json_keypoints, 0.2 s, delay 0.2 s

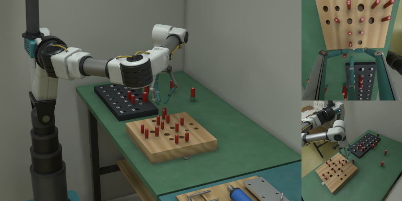R 455 -263 981, -1 0 -100, -84 54 1, 23, tips 0 -17 199, 16 9 199, -15 9 199. Base. Camera -356 -1986 1819, 37 84 -40, 91 -41 0
{"arm": {"points": [456.5, -263.5, 1101.1, 472.6, -274.6, 980.8, 436.8, -251.4, 981.4], "thumb": [0.0, -17.3, 199.2], "index": [15.7, 9.0, 199.0], "middle": [-15.4, 8.9, 199.2]}, "base": [0.0, 0.0, 0.000]}

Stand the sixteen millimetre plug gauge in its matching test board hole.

{"arm": {"points": [440.5, -157.1, 1107.1, 456.5, -168.4, 986.7, 420.1, -144.8, 987.5], "thumb": [0.0, -17.3, 199.1], "index": [16.0, 9.1, 198.9], "middle": [-15.5, 9.1, 199.2]}, "base": [0.0, 0.1, 0.000]}
